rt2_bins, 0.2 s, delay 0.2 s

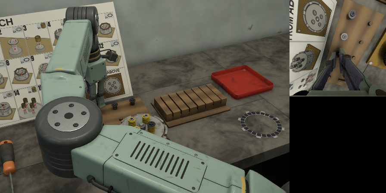R 835 68 44, 0 -1 -100, -99 -16 0, 7. Base. Camera 167 286 538, 71 -41 -57, -51 -86 -3

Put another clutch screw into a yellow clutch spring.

0 125 128 137 128 130 145 243 128 128 128
